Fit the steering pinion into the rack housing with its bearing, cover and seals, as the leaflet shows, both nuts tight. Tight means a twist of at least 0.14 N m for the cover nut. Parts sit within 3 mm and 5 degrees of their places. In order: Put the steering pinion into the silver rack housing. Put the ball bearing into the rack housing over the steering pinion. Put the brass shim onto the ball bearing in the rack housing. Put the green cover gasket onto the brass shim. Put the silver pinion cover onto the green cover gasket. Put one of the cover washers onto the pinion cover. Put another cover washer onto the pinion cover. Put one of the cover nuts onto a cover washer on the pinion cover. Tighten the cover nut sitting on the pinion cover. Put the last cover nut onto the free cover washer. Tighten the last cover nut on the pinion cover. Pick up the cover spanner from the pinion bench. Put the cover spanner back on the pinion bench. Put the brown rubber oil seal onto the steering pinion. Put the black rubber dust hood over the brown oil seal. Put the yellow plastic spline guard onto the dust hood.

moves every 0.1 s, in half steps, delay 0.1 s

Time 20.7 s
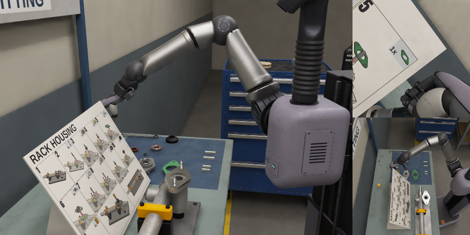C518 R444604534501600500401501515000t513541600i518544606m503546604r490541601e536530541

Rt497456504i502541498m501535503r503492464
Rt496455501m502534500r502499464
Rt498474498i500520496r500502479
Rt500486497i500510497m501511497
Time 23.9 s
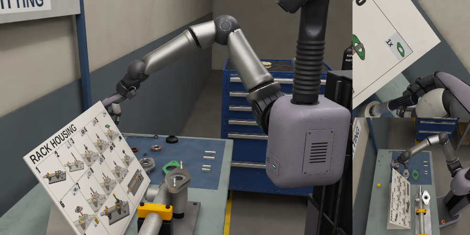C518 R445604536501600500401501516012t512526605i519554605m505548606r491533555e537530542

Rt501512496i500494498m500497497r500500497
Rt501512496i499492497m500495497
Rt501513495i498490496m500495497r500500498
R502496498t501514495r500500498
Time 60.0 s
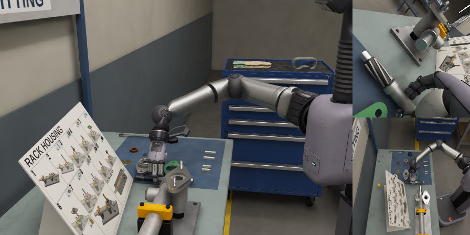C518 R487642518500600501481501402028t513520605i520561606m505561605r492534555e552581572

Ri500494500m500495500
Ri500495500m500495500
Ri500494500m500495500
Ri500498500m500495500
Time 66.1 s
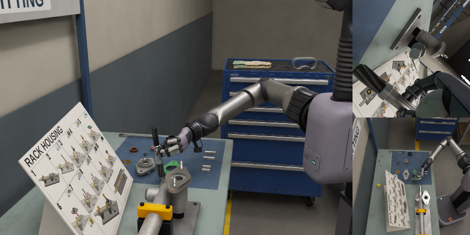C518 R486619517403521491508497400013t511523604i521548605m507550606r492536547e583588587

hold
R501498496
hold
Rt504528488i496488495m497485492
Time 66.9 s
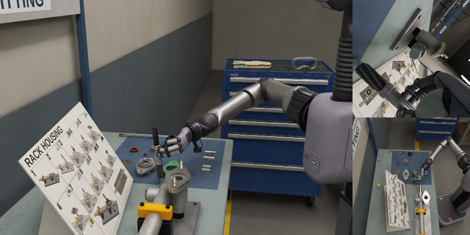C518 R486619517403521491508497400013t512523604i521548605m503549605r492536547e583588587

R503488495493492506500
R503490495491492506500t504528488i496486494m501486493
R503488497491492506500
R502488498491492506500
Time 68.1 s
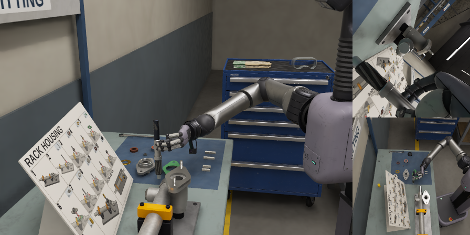C518 R486614516403510478521484403013t513523604i521548605m506549605r492536547e583588587

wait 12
Ri496485493
hold
hold
hold
Re502504500
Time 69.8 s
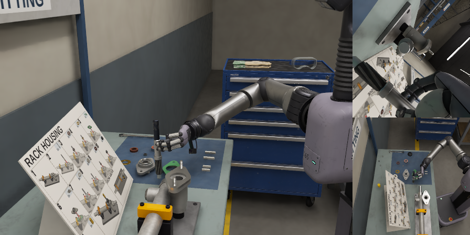C518 R486614516403510478521484403013t513523604i522548605m506549605r492536547e583588587

Rt504529488e502504500
Re502504500
Re500502500
R502496498e502500500
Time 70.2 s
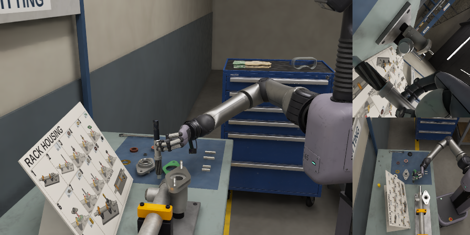C518 R486614516403510478521484403013t513523604i522548605m506549605r492536547e583588587

R502492498e502500500
R501488496502502502500e502500500
R501484494502504502500e506502499
R503480493502506502500
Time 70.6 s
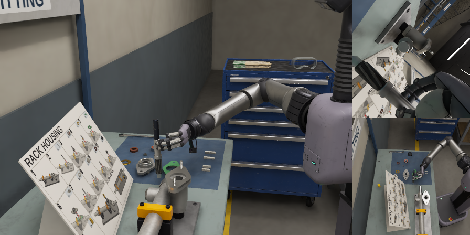C518 R486613516403510478520485403013t513523604i522548605m506549605r492536547e583588587

R503478493502506502500
R503474495502508500500
R503470493504508501500
R502468491504510501500
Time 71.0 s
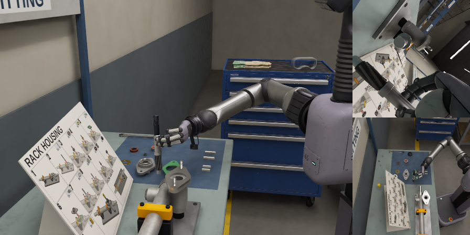C518 R486609515402510483516486402013t513523604i522548605m506549605r492536547e584589587

R504462489504512501500
R503460487504512501500
R505456487506512501500
R505458487504512501500e499526496
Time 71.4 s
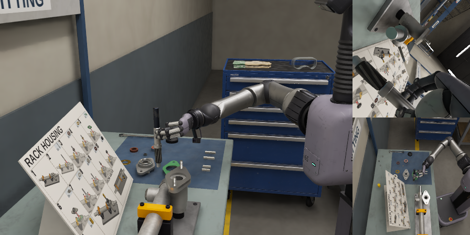C518 R486603514401510490509489401013t513523604i522548605m506549605r492536547e585590587

R503456485505514503500
R502458483503514503500
R504464483505512503500
R504464481
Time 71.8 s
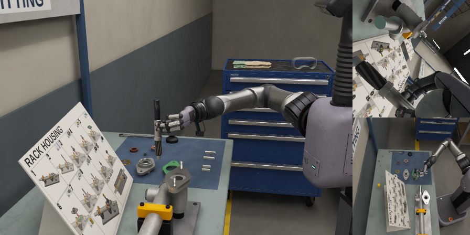C518 R487596512401510498501492400013t514523604i522548605m506549605r492536547e584594587

R505466478
R507466476e487462499
R508470473500496500500t504529489i495484493
R509472469e487454497
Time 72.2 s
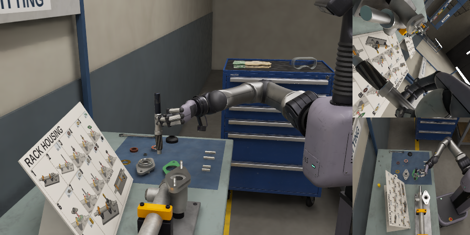C518 R487590509400510500499494400013t514523604i522548605m506549605r492536547e582589587

R511474467500494500500
R511472467
R511472469500494500500
R511472469502494500500t504531487
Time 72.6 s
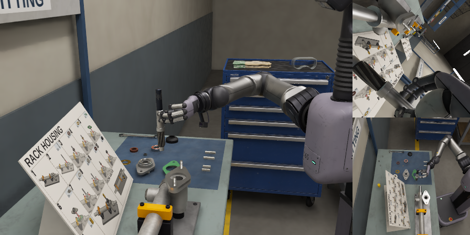C518 R489586503401510497502494400013t514521604i525547605m506549605r492536547e579582586

R511472469502494500500
R511472469500496502500
R512470471500496502500e487484495
R510474471500494500500i492485492
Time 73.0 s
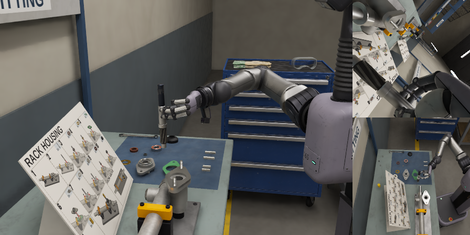C518 R491581498401510494506494400013t515521604i525547605m506548605r492536547e577576585

R510478471500494500500
R511482469500492500500
R512488464500492500500
R514490462500490502500
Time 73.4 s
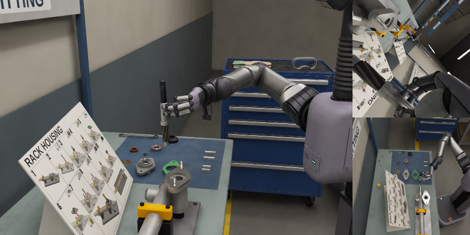C518 R493577493401510490510494401013t515521604i525546604m506548605r492536547e574573584

R514494462500488502500i491484492m498488493
R514494462500488500500e479496490
R513496460500488500500
R512498460500488500500
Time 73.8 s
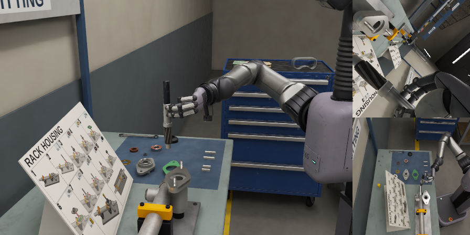C518 R495576486402510483517494402013t515521604i524547604m505548605r492536547e571571582

R512498460500488500500e477502489
R512498462500488500500
R512498462500488500500e475506487
R512498460500488502500
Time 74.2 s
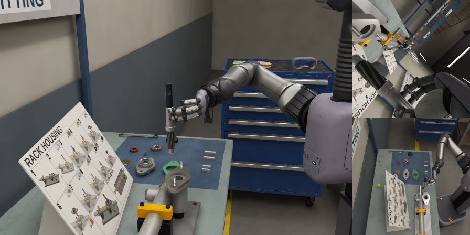C518 R497577479404510476524494403013t515521604i524547604m505548605r492536547e566571580

R512498460500490500500e472506486
R514498462500490500500i492482491m500489495
R514496464500488500500e477506487
R513496466500488502500
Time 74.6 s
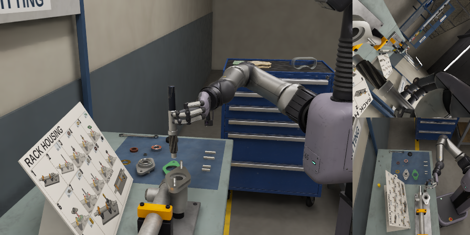C518 R499577472405510469530494405013t515521604i522547605m505548605r492536547e561571577

R512498471500490502500t502531487i495483491m499490495
R510506473500492500500e481512490
R507512478
R504518483
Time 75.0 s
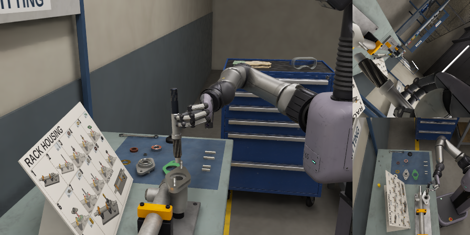C518 R501577467407510463536494407013t516521604i523547605m505548605r492536547e558572575

R506518488t500531487i493482491
R506518490e491524498
R506514492
R503512495i496483492
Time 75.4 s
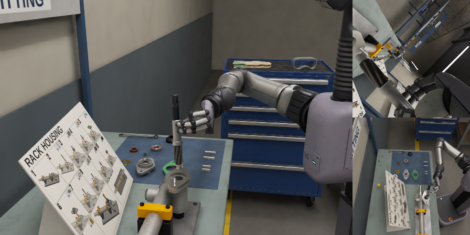C518 R501581465408510463536494407013t515522604i520548605m504548605r492536547e555576574

R503508495e496518499
R503506495
hold
R502500498t500530488i498483493
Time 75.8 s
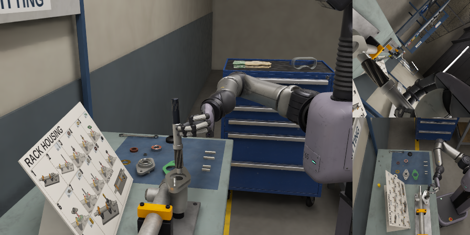C518 R502583465408510463536494407013t515522604i519548605m504548605r492536547e554579574

hold
hold
Rt499530487i495482491
hold
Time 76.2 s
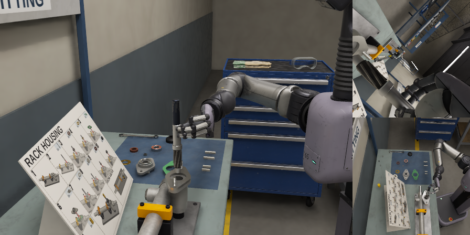C518 R501583465408510463537494407013t514522604i522548605m504549605r492536547e554580574

hold
R504498499m500487494
hold
hold
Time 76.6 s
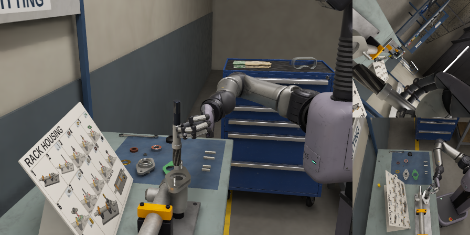C518 R502583465408510463536494407013t511522604i523547605m506550606r492536547e554580574

Rt504530488m499487494
hold
hold
hold
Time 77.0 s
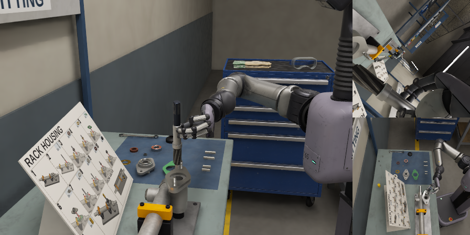C518 R502583465408510463536494407013t511522604i523546605m507550606r492536547e554580574

R503500497498498500500t505530488i493483491m497488494
R503502497494498499500e500522502
R503502497492498500500
R503502497492498500500m499487494
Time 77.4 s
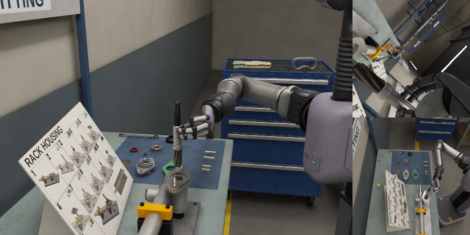C518 R502584465408509462537491408013t512522604i522547605m505550606r492536547e554581574

R503502497492498500500
R503504497492498500500
R503502497492498500500
R505502497492498500500
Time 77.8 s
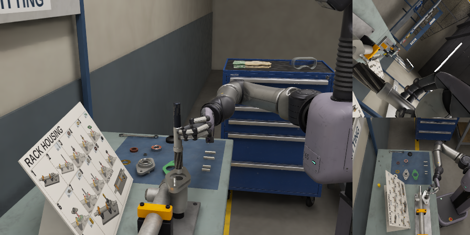C518 R502585464408508460538486409013t513522604i522547605m507549606r492536547e554586574

R505502497492498500500
R503502497492500500500
R502500498494500499500
R502500498t505530487m498488494
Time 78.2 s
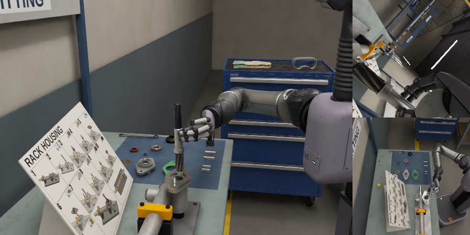C518 R502585464409506459539481410013t513522604i522547605m507549606r492536547e555593574

hold
hold
hold
R502496498502500502500
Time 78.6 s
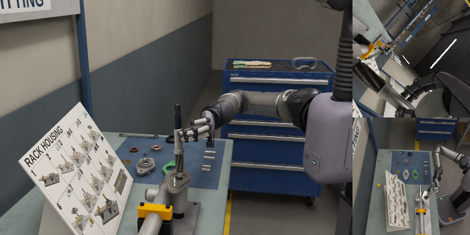C518 R502586464409506459539480410013t513522604i522547605m506549606r492536547e555595574

R500496500503500503500e500504500
R498498500503500503500
R498502500503500503500
R498504500
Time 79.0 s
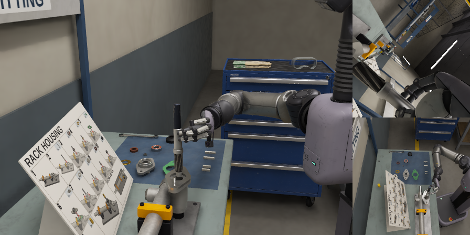C518 R502586464409505459539482410013t513522604i522547605m506549606r492536547e555596574

R500506500502500502500e504512499
R502508500
R504510499
R502510500
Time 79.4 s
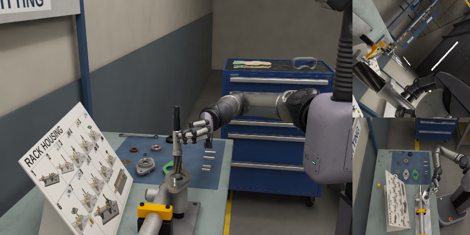C518 R502587465409505459539483410013t513522604i522547605m506549606r492536547e555597573

R502508500e504516499
R502506500
R503506497
Rt505530487i494482491
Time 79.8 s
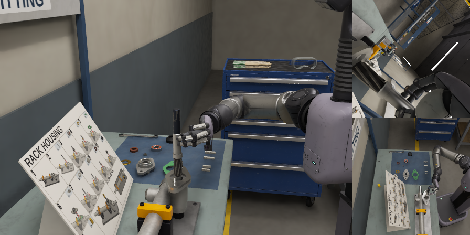C518 R502589465409505459539483410013t513522604i522547605m506549606r492536547e556600573

hold
hold
R502498500502500502500i496483492
R503498497e500502500
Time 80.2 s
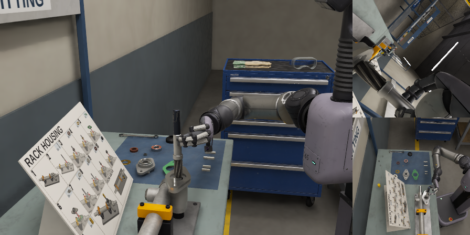C518 R502590465409505459539484410013t514522604i520548605m506549606r492536547e556601573

R503496497504500501500
R503496497504500501500i494481490e500502498
hold
hold
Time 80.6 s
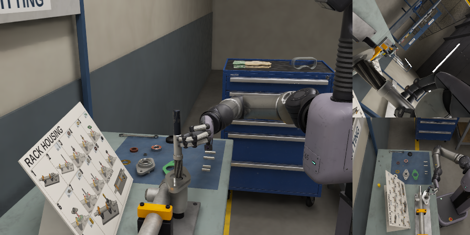C518 R502589465409505460539486409013t515522604i520548605m506549606r492536547e556600573

R503502497i497484492
R502504498
R502506498t503530487i501486494
R502506500i503489496
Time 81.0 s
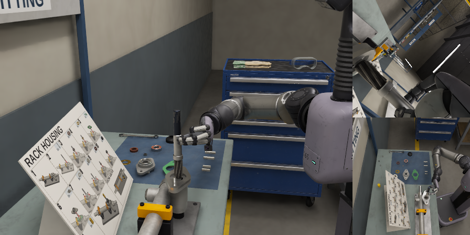C518 R502590465409505460539487409013t514522604i514547604m505548605r492536547e556601573

R502508500i501488495
R502510498t501530487i498484492
R500510498
R499512496
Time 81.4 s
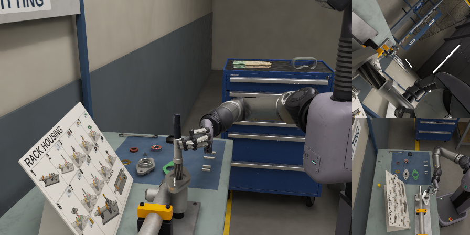C518 R502592465409505459540486409013t515522604i521548605m507549606r492536547e557602573

R500512498i495483492
R502514498
R503514497e506516499
R503514497t501530488i499486494
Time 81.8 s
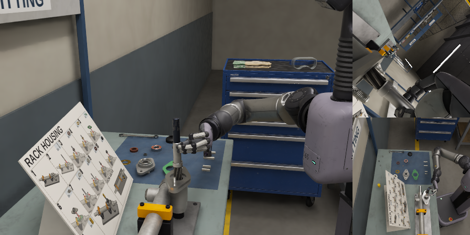C518 R501595465409505460539486409014t515522604i517548605m506549606r492536547e557604573

hold
R502502498
hold
Rt500529488m498487494
hold
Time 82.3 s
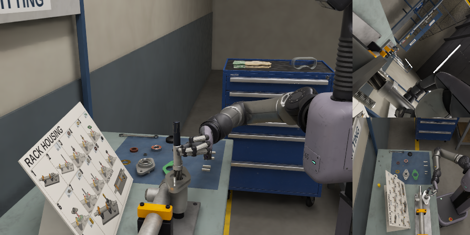C518 R502597465409505459540486409014t514522604i516548605m506549606r492536547e558606573

hold
R502500498i501486494m500486492
R502500500502500502500
R503502497
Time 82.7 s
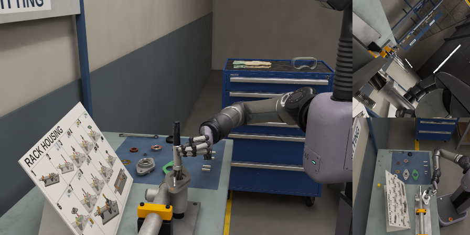C518 R502597465409505459540486409014t513522604i517548605m504549606r492536547e558606573

R503502497505500503500
R503504495
R503504495503500503500
R503506497e503512497
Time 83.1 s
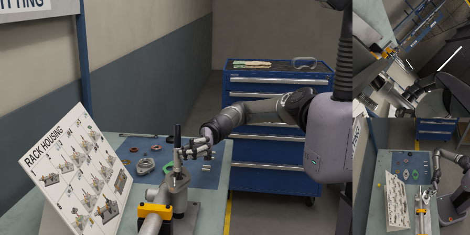C518 R502598465409505460540489409014t514522604i520548605m506549605r492536547e558606573

R503508497
R502508500e505516497
R502508498t499529488i497486494m499487494
R502508498
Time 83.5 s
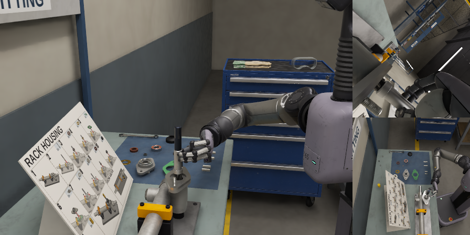C518 R502600464409504460540490409014t514522604i520548605m506549605r492536547e558608572

R502510498
R503510497
R503510497e505514497
R503510497502500502500
